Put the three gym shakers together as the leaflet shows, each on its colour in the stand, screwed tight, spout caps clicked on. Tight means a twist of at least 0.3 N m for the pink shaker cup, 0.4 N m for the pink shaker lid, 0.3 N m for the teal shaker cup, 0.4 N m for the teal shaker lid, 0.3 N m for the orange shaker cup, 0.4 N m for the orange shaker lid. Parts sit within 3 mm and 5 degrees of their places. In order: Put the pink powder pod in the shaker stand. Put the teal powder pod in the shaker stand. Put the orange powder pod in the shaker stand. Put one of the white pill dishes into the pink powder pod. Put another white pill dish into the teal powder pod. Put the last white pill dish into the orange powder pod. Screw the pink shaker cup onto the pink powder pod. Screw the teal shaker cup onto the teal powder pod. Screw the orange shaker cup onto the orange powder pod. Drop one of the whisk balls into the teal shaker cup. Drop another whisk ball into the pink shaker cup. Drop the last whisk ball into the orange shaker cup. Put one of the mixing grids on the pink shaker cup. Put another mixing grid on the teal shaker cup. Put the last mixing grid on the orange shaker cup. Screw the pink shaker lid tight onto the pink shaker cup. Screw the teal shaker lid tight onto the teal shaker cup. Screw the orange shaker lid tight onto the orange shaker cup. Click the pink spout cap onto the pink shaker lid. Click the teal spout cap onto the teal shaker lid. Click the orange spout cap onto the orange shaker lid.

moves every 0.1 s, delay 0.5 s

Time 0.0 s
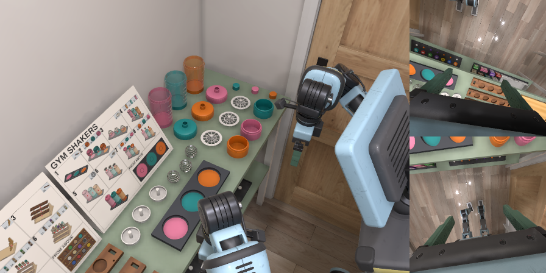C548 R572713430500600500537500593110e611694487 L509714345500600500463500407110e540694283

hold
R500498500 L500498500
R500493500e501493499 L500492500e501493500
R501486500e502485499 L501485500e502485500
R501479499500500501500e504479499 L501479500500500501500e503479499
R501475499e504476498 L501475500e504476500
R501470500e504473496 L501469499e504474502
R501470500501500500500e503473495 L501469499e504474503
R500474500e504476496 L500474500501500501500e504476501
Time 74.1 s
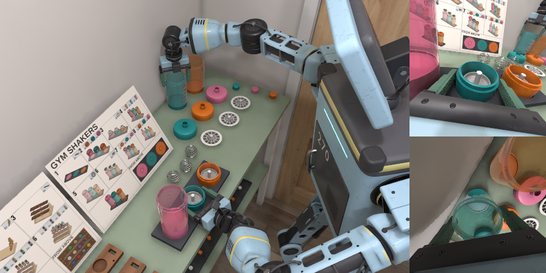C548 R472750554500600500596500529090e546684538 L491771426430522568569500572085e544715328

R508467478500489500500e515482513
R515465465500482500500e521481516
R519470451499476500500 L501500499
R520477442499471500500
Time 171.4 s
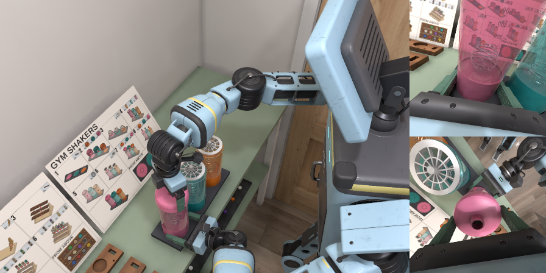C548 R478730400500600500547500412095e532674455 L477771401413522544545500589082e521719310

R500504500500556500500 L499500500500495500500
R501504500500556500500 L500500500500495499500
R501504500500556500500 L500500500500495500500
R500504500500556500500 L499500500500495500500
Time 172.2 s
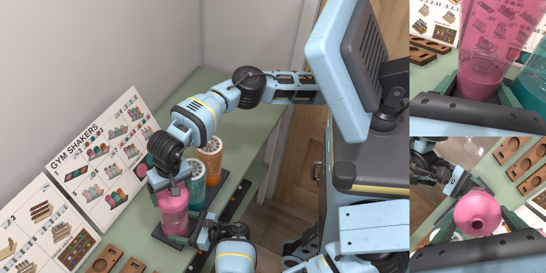C548 R478730400500600500409500459095e532673455 L477771400408522531532500595082e521723315

R500504500500518500500
R500504500500510500500e501497500
hold
hold
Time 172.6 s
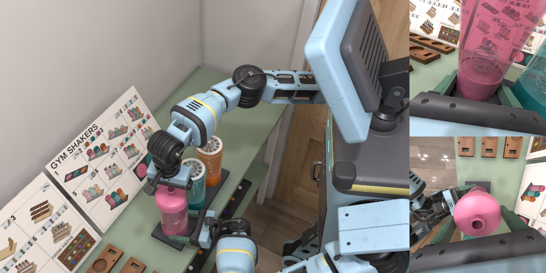C548 R478730400500600500405500532095e532672455 L477771400406522525525500597082e521725318

hold
R500500500500500500500
hold
L499500500
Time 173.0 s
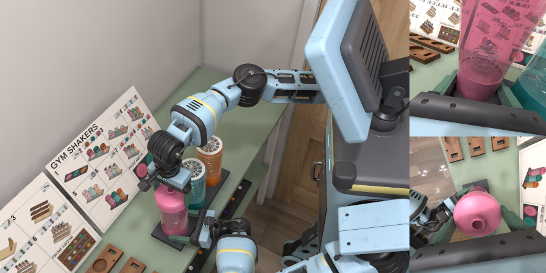C548 R478730400500600500413500549095e532671455 L477771400406522525526500597082e521725318

hold
R500500500500502500515 L499500500500498500514
hold
L500500500
hold
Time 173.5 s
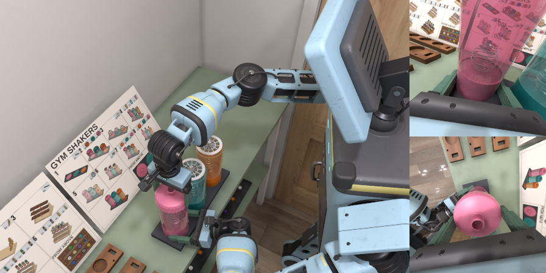C548 R478730400500600500412500548095e532671455 L477771400406522524525500597082e522725318

R500497500500501500500 L503500499
R500488501500503500500 L510499498
R500477504500499500500 L516497496
R500465512500490500500 L521496495
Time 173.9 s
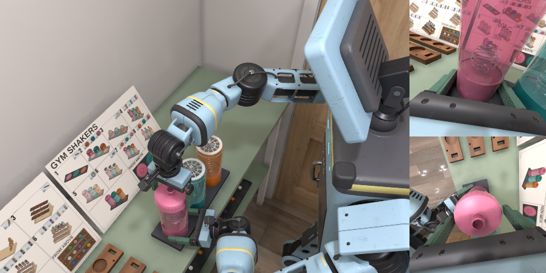C548 R478730400500600500413500549110e533671455 L477771400405522523523500597096e522725319

R500462523500481500500 L524495494
R501469535500470500500 L528495494
R502484544500461499500 L528495496500502500500
R502497550500456499500 L526495502500506500500e500499495
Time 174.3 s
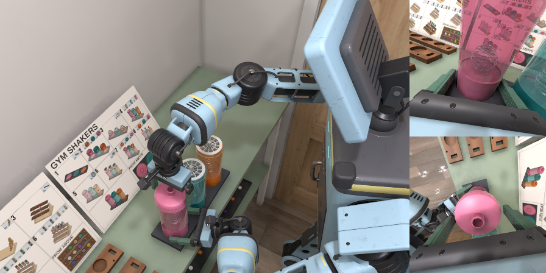C548 R478728401500600500414500551110e533669455 L478771400405522522523500597096e522725319

R502507554501452500500 L523496508500511500500
R502515554500451500500 L519497513500514500500
R502520554500452499500 L516498516500516500500
R502525554500452499500 L512500520500518500500
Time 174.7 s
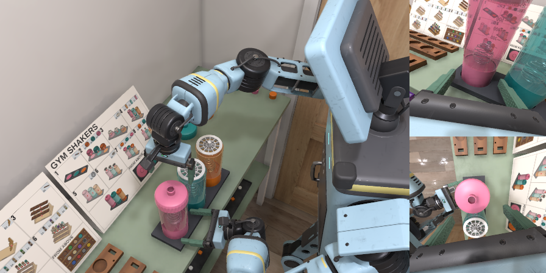C548 R478714410500600500403500526110e534662463 L489769397405522522523500597096e524727316

R502529555500451500500 L509501521500518500500
R502531555500451500500 L507501519500516500500
R502532554500451500500 L507501515500514500500
R502531553500452500500 L505500512500512500500e494489500
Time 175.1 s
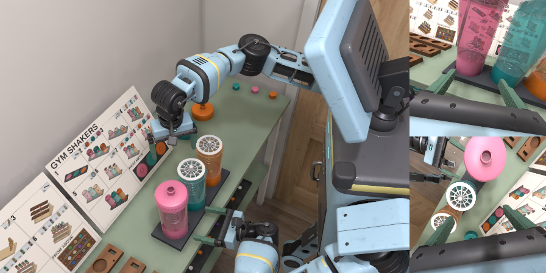C548 R479715432500600500409500458110e537664483 L499767400409523536537500593096e524726314

R503532552500453500500 L504501509500509500500
R502531550500455500500
R502531550500455500500
R502530549500456501500 L500500500
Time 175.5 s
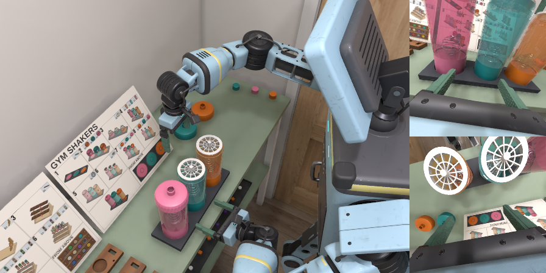C548 R480727456500600500459500409110e543672499 L503767409421523557559500581096e521722312

R502530549500456501500
R502531548500457500500
R501531546501458500500
R501527537501466500500
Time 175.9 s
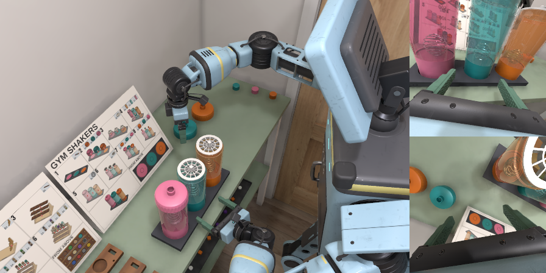C548 R481741478501600500528500404110e550680510 L505767413429522567569500573096e520719312

R501521526500476500500
R500512514500487500500
R500505504500495500500
hold
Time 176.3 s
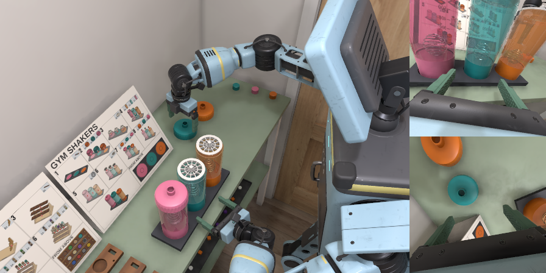C548 R481754499500600500580500440110e556686516 L505767413429522567569500573096e520719312

hold
hold
R500502500 L494502505
R501507499 L488503511500501500500
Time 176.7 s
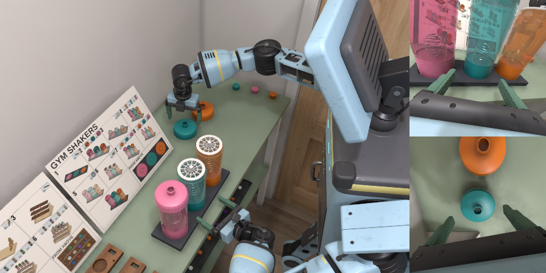C548 R482763512500600500597500474110e556691516 L505767413429522567569500573096e520719312

R501516499 L484505516
R500522499 L481506518
R500526500 L480507519
R500525500 L480506519
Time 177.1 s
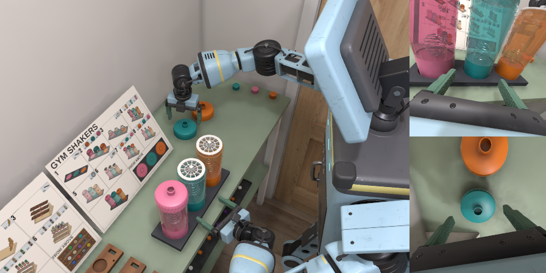C548 R482764511500600500597500475110e556691516 L505767413429522567569500573096e520719312

R500517500 L484505516e496499517
L488504511
L494503506
hold
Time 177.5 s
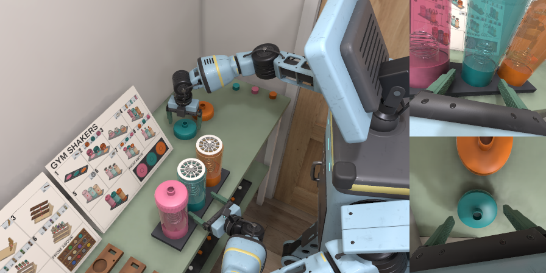C548 R482771511501600500597499475110e556694515 L497769420430522567569500572096e519719317

L501500500
hold
R500500500500500500475 L500500500500500500476
hold
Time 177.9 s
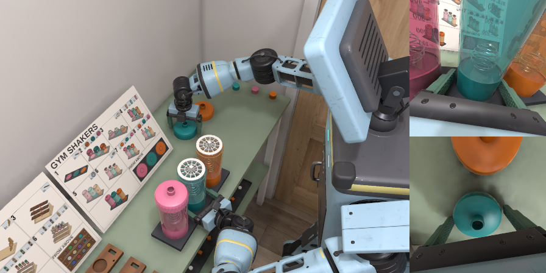C548 R482777511501600500597499475110e555698513 L491771426430522567569500572096e517719324

hold
hold
R500498500
R500489500e501490504
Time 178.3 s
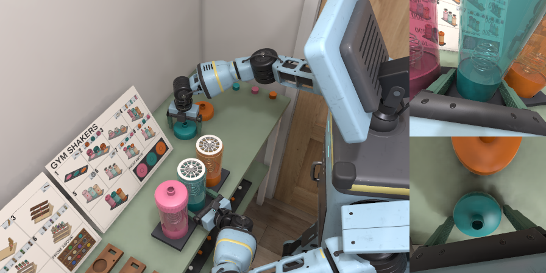C548 R482776511501600500597500475109e555698513 L491772426430522567569500572095e517719324

R499476499500498501500e502484507
R498461494500495500500
R497450488500491500500
R495446481500485500500
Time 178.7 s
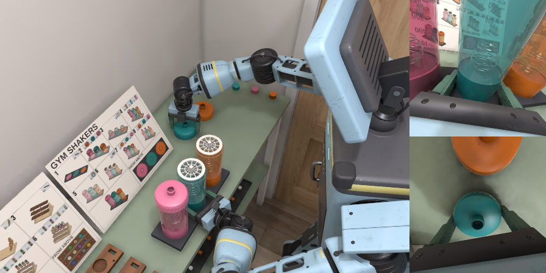C548 R482776511501600500597499475097e555698513 L491772426430522567569500572082e517719324

R494446473500479499500
R493449465500472499500
R492453459500467500500
R494459454500463500500
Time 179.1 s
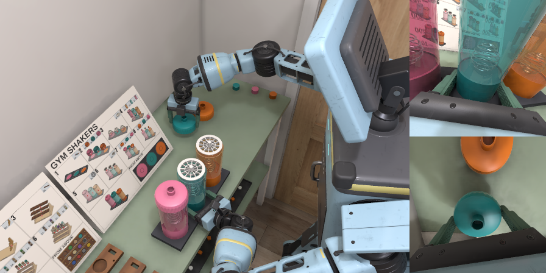C548 R481764509500600500598500480097e556692515 L491772426430522567569500572082e517719324

R496464450500460499500
R498468447500456499500
R501472445500454500500
R505476445499454500500
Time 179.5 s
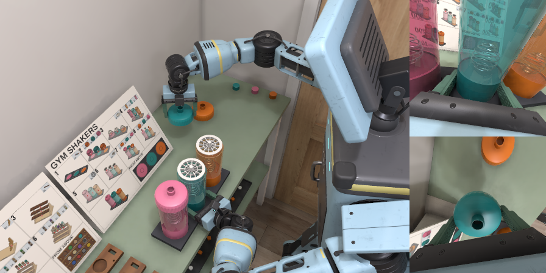C548 R479742497500600500599500515097e554681515 L491772426430522567569500572082e517719324

R507479444500453499500e488487478
R510482444500453500500
R513484444500453500500
R516488447500453500500
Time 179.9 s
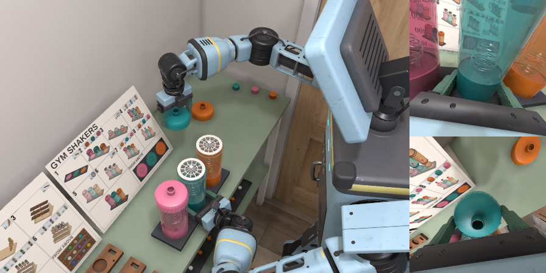C548 R478726475500600501571499570097e549674508 L491772426430522567569500572082e517719324

R519493448500454499500
R519501454500460499500
R517509462499467500500
R511516476499479500500
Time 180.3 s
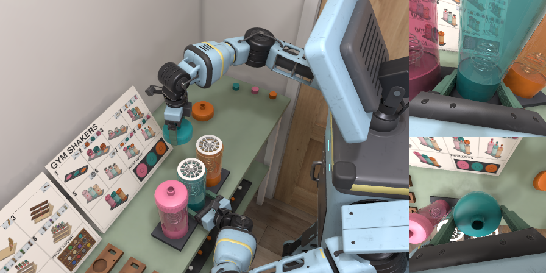C548 R482717448500600501500499600097e542668496 L491772426430522568569500572082e517719324

R506518489500489500500
R502512496
hold
hold
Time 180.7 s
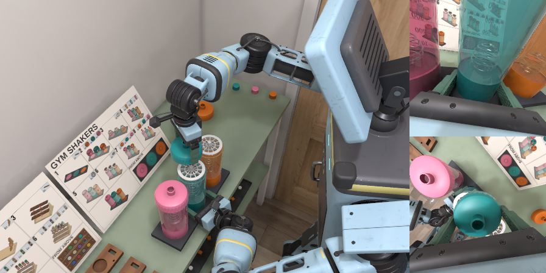C548 R489716430500600501448499585097e539668489 L491772426430522567569500572082e517719324

hold
hold
R501503501500492500500
R501506501500485500500
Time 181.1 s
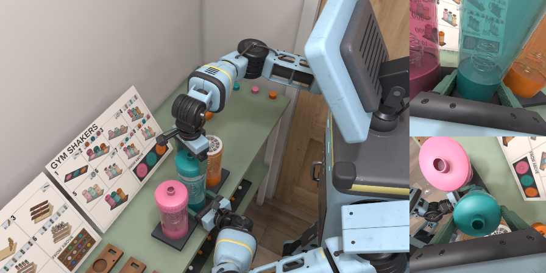C548 R492722425500600501435499576097e538671487 L491772426430522567569500572082e517719324

R501513500500489500500
R500518500500496500500
R500517500
R500512500
R500506500
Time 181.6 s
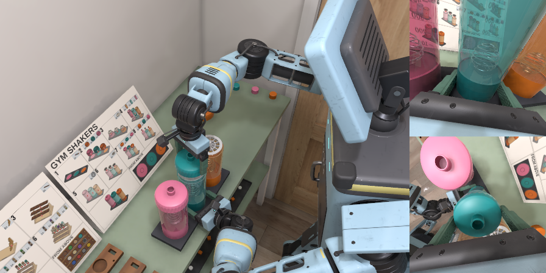C548 R492723425500600500430499571097e538672487 L491772426430522567569500572082e517719324

hold
hold
R500503500500515500500 L500500500500499500500
R500503500500531500500e500497500 L500500500500497500500
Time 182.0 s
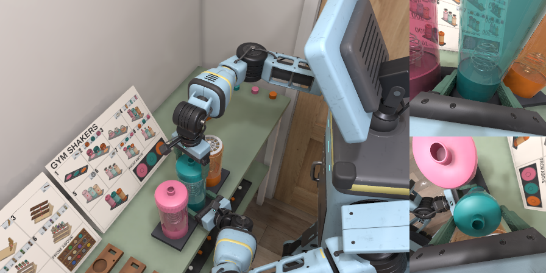C548 R492729425500600500425500566097e538675488 L491772426430522567569500572082e517719324

R500503500500543500500 L500500500500496500500
R500503500500551500500 L500500500500495500500
R500503500500555500500 L500500500500495500500
R500503500500557500500 L500500500500495500500
R499503500500557500500 L500500500500495500500
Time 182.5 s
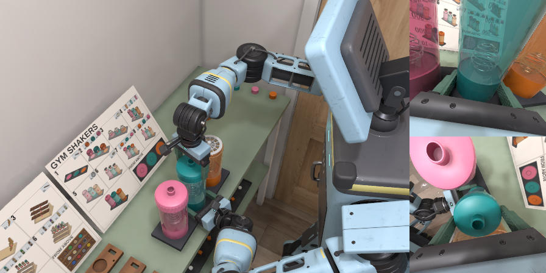C548 R492730425500600500431500572097e538676488 L491772426429522567569500572082e517719324

R499503499500556500500 L500500500500495500500
R499503499499555500500 L500500499500495500500
R499503500499556500500 L500500499499495500500
R499503500500557501500e501497501 L500500500500495500500
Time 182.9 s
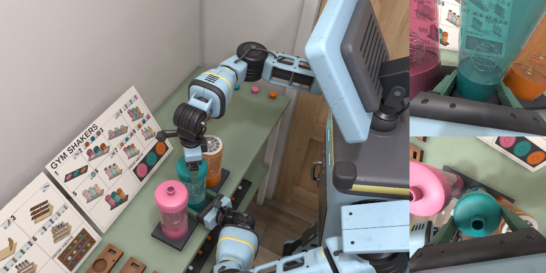C548 R492730425500600501494499600097e538674488 L491772426425522563564500577082e518721326

R499503500500556501500 L500500500500495500500
R499503500500556501500 L500500499500495500500
R499503500499556501500 L500500499500495500500
R499503500500557501500 L500500500500494500500
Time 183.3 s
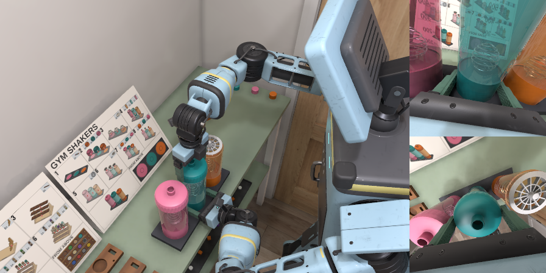C548 R492730425500600501569499573096e537674487 L491772426421522557559500581082e519723328

R499503501500556501500 L500500500500494500500
R499503501500557501500e501495501 L500500500500495500500
R499504501500557501500 L500500500500495500500
R500504501501556500500 L500500500500495500500
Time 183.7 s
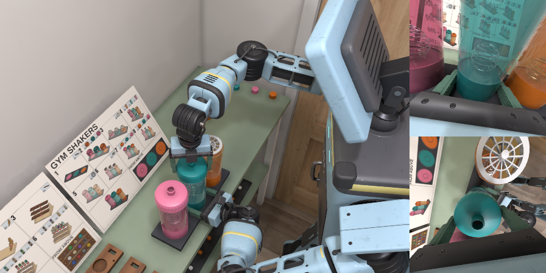C548 R492730425501600501600499499096e537673487 L491772426417522552553500585082e520725331

R500503501501556500500 L500500500500495500500
R500503501501556500500 L500500500500495500500
R500503501500556500500 L500500500500495500500
R501503501500556500500 L500500500499495500500
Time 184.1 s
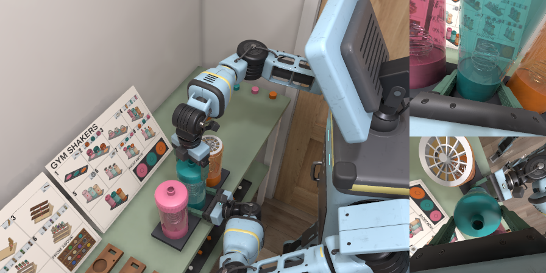C548 R492730425500600500567499425096e538672487 L491772426413522545546500589082e521727333

R501503500501556500500 L500500500500495500500
R501503500501556500500e500494498 L500500500500495500500
R500503500500556500500 L500500499500495500500
R501503501500556500500 L500500500499495500500
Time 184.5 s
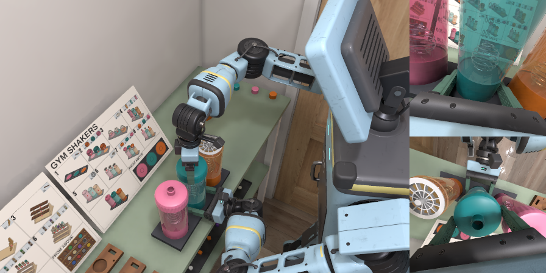C548 R492730425500600500491500400096e538671487 L491772426411522539540499592082e523729336

R501503501500555499500 L500500500500495500500
R500503500500548499500 L500500500500496500500
R500503500500539500500 L499500500500497500500
R500503500500528500500 L499500500500497500500
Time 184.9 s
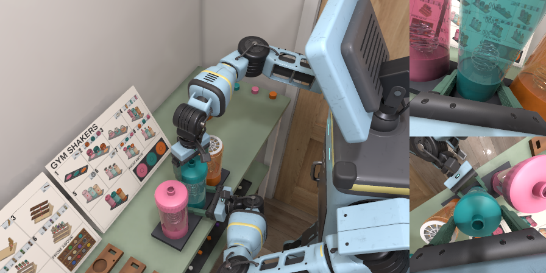C548 R492730426499600500421500439096e538669487 L491772426408522532533499594082e524731339

R500503500500519500500e500495499
R500503500500510500500
hold
hold
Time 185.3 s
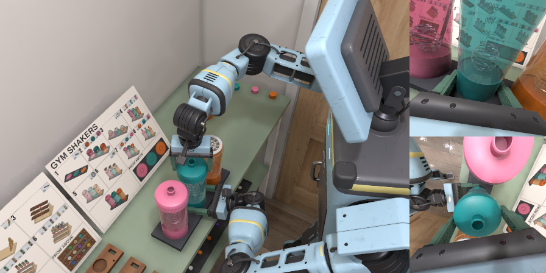C548 R492731426500600500401500511096e538667487 L491772426406522526527500596082e525732341

hold
hold
hold
L499500500
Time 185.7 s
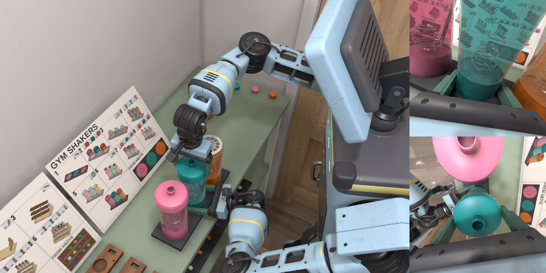C548 R492731426499600501408499538095e538665486 L491772426406522525525500597082e526733342

hold
hold
R501503498499505499500e503471489
R501503499499508499500e506453481
R500502500500509500500e505465483
Le499499506
R500502501
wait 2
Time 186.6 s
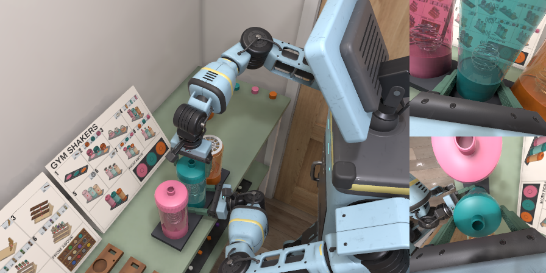C548 R492731425500600500409500541095e539661485 L491772426406522526526499597082e525732342

R500500500500500500500 L500500500500500500500
hold
hold
hold
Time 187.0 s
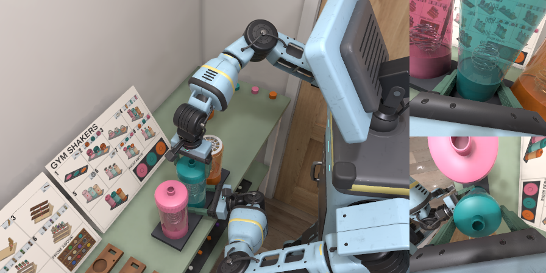C548 R492731425499600500410500544095e540652481 L491772426406522526527500596082e525732342

hold
R500500500500500500515 L500500500500500500514
hold
hold
hold
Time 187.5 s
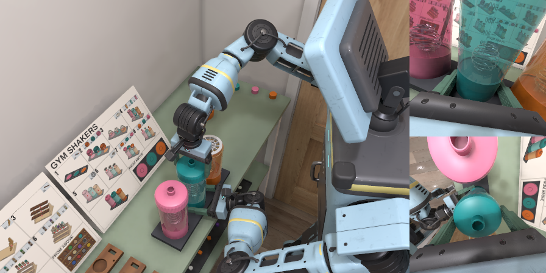C548 R492731426499600500410499544095e540652481 L491772426406522526527500596082e525732342

R500499500 L502501499
R500490501500503499500 L507499498500497499500
R500479503500501499500 L513497496
R501467510500493500500 L519495496
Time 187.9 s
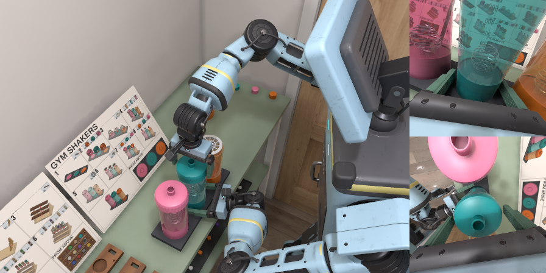C548 R492731425499600500410499544110e540652481 L491771426406522526527500596096e525731342

R501462519500484500500 L522495494
R502469531500474500500 L526494494
R503480542500465500500 L528494494
R504495551501458500500 L527495500500504500500
R504505555501453500500 L524495508500510501500
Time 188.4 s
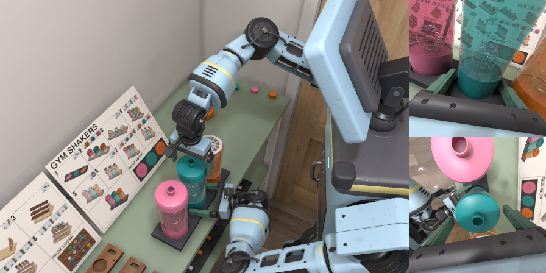C548 R492726426500600500411500545110e541650482 L494771425406523524524499597096e525732342

R504515556500451499500 L521497512500513501500e494494500
R503521555500451500500 L518497515500515500500
R504526555500452500500 L514499518500517500500
R504526554501453500500e519519528 L510500520500518500500
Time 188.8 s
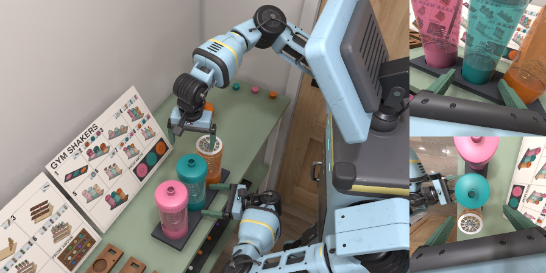C548 R493713439500600500401500510110e547646492 L504768422406523524524499597096e527735341

R503528552501454500500e518518524 L508501519500516500500
R502530551500455500500e517520521 L506500516500514500500
R503532551500455500500e517522519 L505501513499512500500
R503530550500456501500e516519516 L504500512500510500500
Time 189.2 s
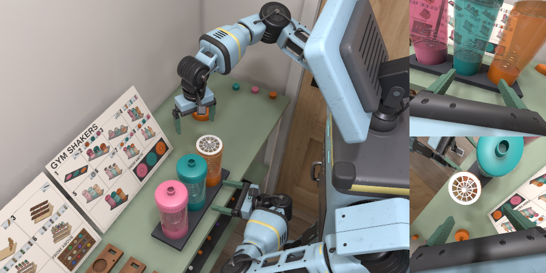C548 R494719462500600500418500443110e555654509 L514767427411522540541500591096e526733341

R504532549500456500500 L503501507500506499500
R504532549500457500500 L502501503
R503530549501457500500 L500500501500501500500
R503529547501458501500 L500500500
